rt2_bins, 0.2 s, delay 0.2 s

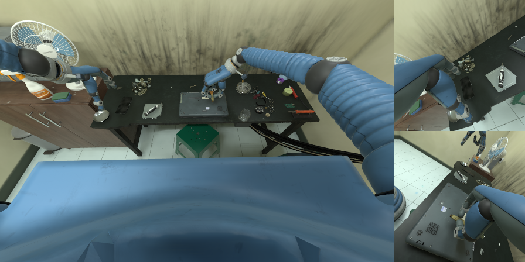R 772 -122 812, -5 1 -100, 4 100 0, 1, tips 29 55 176, 33 92 178, 11 71 102, -19 69 90. L 652 501 956, 0 0 -100, -100 0 0, 146, tips 26 11 198, 42 -161 200, 11 -161 200, -18 -64 106. Camera 90 2 1486, 51 -1 -86, -2 -100 0

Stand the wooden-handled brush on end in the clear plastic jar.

0 126 125 139 129 143 116 255 128 128 128 128 128 128 128 128 128 128 128 128 128 128 128 128 128 128 13 128 128 128 128 128 128 128 128 128 128 128 128
